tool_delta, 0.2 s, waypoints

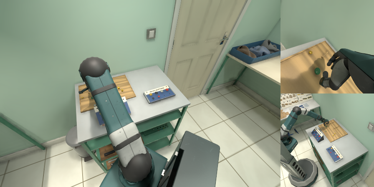R -370 696 671, 0 100 0, -53 0 85, 12, tips 17 28 106, 18 66 107, 6 43 74. Base. Head -60 46. Camera 748, 0 72 70, 100 0 0

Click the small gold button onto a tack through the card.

R543522505500500493499t500501500i500500500m500500500 B500500500
